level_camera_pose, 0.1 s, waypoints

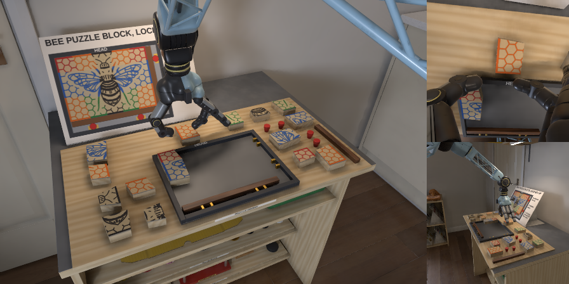R -77 525 724, 2 100 1, 90 -3 43, 51, tips 0 -39 162, 30 116 164, 0 36 162, -30 118 162. Camera 591, 1 62 79, 100 -1 0
R481631431502600501590497543051t500500500i500500500m500500500r500500500

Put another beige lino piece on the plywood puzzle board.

R478631406503600502590497544052t500501499i500508494r500505495
